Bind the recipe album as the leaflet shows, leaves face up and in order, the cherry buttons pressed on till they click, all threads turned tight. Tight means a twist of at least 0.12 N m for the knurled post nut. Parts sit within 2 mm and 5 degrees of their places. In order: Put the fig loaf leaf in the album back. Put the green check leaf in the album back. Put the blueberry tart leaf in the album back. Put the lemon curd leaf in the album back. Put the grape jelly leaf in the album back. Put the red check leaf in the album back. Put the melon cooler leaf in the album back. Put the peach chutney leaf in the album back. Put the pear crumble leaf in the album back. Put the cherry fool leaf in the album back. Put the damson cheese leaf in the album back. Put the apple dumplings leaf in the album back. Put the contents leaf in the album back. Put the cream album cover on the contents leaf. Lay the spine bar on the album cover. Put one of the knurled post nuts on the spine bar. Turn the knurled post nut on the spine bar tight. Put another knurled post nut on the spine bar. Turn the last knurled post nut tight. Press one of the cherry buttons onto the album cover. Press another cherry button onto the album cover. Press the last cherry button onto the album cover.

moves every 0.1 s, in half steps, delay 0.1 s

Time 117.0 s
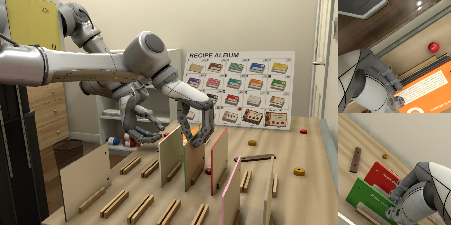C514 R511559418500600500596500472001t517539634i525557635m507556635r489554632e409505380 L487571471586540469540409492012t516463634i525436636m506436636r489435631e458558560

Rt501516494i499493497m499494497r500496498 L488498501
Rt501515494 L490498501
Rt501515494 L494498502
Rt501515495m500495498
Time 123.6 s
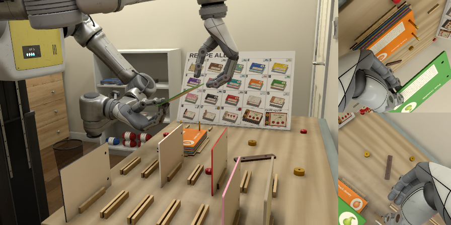C514 R520526441450584521582553480024t515530634i525570635m507570635r488568631e440480405 L491549468581450469451414510000t517458634i525443636m507445635r489447631e465552560

R499516388489502476500 L486522496512502534500t500484494
R498516386491502476500 L488522493512502534500t500484494m500503498
R498516386491502476500 L490530495512502534500t500484494
R498514386491502476500 L493536496510502535500t500484494
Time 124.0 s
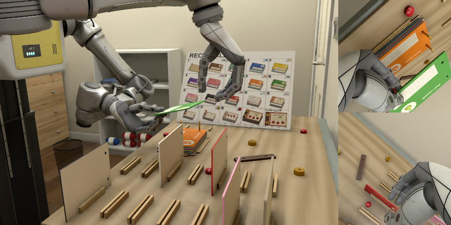C514 R520530414467593514590536476024t515531634i525571635m507571635r488571631e429482391 L489556466590477464476403502000t517458634i525443636m506445634r489447631e463554560

R498516386489502476500 L496546499509502533500t500484494
R498516386489500476500e452514462 L496540501507502525500t500484494
R499516388489500476500 L499522502506500513500t500484494
R499518388491502476500 Lt500484494
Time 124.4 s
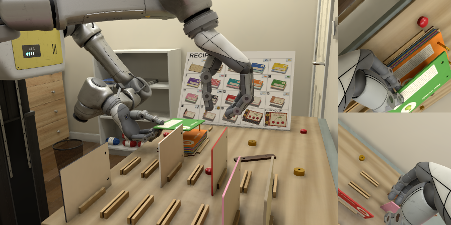C514 R521534393481598508594521474024t515531634i525571635m507571635r488571631e418486382 L488565465592496462494400496000t517458634i525443636m507445634r489447631e460556560

R497524390491502476500 L499498502500500500500t500484494r500501500
R498540405492502479500 Lt500484494
R500568434494502485500 Lt500485494
R500574465495500491500 Lt500485494r500503499
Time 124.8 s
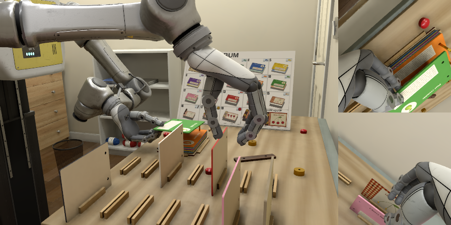C514 R522541368498600502596503472024t515531634i525571635m507571635r488571631e410490376 L488566465593498462496400495000t517458634i525443636m507445634r489447632e460556560

R499546490 Lt500485494
Lt500485495
Lt500484495
Lt500484495
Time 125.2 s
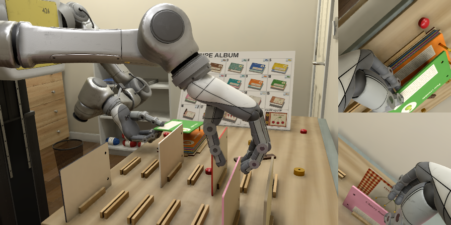C514 R522549365500600500596500472024t515531634i525571635m507571635r488571631e408496377 L488566465593498462496400495000t517458634i525443636m507445634r488448632e460556560

R499498502 Lt500484494
Lt499484494
L501500504t499484494
Lt499485494
